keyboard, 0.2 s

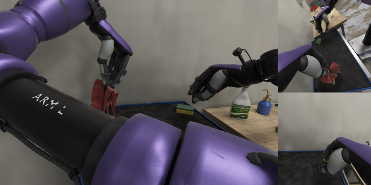R 277 274 807, -58 79 18, 5 -18 98, 33, tips 27 52 217, 36 111 219, 7 113 218, -22 114 213, -49 118 191. L -113 207 728, -19 97 -13, -84 -23 -49, 0, tips 26 -71 217, 37 -95 220, 7 -89 219, -22 -88 212, -49 -92 191. Camera 431, 2 32 95, 100 -5 0

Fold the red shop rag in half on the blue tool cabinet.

R> a17 r3 s8 i1 e3 j7 thumb 0 -2 0 L> d22 r23 w17 q5 l1
